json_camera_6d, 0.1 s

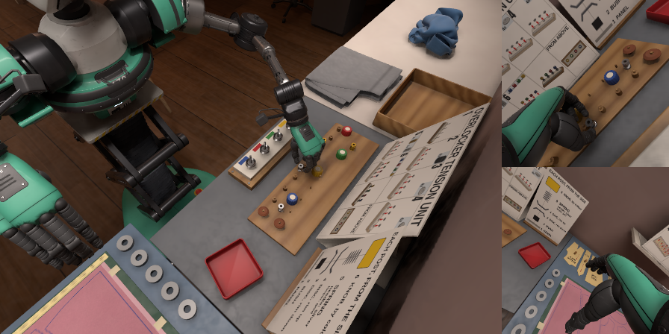R -278 86 443, 2 58 81, 76 52 -39, 96, tips 15 -12 123, 21 106 124, 4 106 125, -13 107 122, -28 104 102. L 151 -6 847, 2 59 81, -57 -66 49, 13, tips 15 -27 124, 15 -67 125, 6 -43 74, -10 -40 66, -21 -39 60. Base. Camera 1525, -3 -58 -81
{"right": {"position": [-0.278, 0.086, 0.443], "rotation": [0.647, -0.630, 0.430, 0.762, 0.515, -0.391], "gripper": 0.096, "thumb": [0.015, -0.012, 0.123], "index": [0.021, 0.106, 0.124], "middle": [0.004, 0.106, 0.125], "ring": [-0.013, 0.107, 0.122], "little": [-0.028, 0.104, 0.102]}, "left": {"position": [0.151, -0.006, 0.847], "rotation": [-0.823, 0.472, -0.316, -0.568, -0.659, 0.493], "gripper": 0.013, "thumb": [0.015, -0.027, 0.124], "index": [0.015, -0.067, 0.125], "middle": [0.006, -0.043, 0.074], "ring": [-0.010, -0.040, 0.066], "little": [-0.021, -0.039, 0.060]}, "base": [0.000, 0.000, 0.000]}

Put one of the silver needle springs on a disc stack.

{"right": {"position": [-0.278, 0.086, 0.443], "rotation": [0.647, -0.630, 0.430, 0.762, 0.515, -0.392], "gripper": 0.096, "thumb": [0.015, -0.012, 0.123], "index": [0.021, 0.106, 0.124], "middle": [0.004, 0.106, 0.125], "ring": [-0.013, 0.107, 0.122], "little": [-0.028, 0.104, 0.102]}, "left": {"position": [0.150, -0.004, 0.850], "rotation": [-0.823, 0.472, -0.316, -0.568, -0.658, 0.495], "gripper": 0.014, "thumb": [0.015, -0.026, 0.124], "index": [0.015, -0.068, 0.125], "middle": [0.006, -0.043, 0.074], "ring": [-0.010, -0.040, 0.066], "little": [-0.021, -0.039, 0.060]}, "base": [0.000, 0.000, 0.000]}
